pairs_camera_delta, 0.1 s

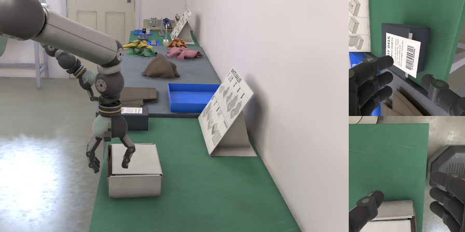R -177 131 1241, -4 94 34, -99 1 -13, 59, tips 0 -39 145, 23 38 146, 0 38 146, -23 38 147. L -296 -87 1985, 71 65 29, -70 68 20, 36, tips 0 28 145, 23 -26 146, 0 -26 146, -23 -26 146. Base. Camera 758, 4 -94 -35

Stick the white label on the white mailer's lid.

R: position x=+0 y=+0 z=+1 rotation rx=+0.0 ry=+0.0 rz=+0.0 grip=+1 thumb thumb_x=+0 thumb_y=+0 thumb_z=+0 index index_x=+0 index_y=+0 index_z=+0 middle middle_x=+0 middle_y=+0 middle_z=+0 ring ring_x=+0 ring_y=+0 ring_z=+0 | L: position x=-4 y=+18 z=+8 rotation rx=+1.0 ry=+3.3 rz=-8.5 grip=-1 thumb thumb_x=+0 thumb_y=-1 thumb_z=+0 ring ring_x=+0 ring_y=+1 ring_z=+0 | base forward=+0 left=+0 turn_left=+0.0
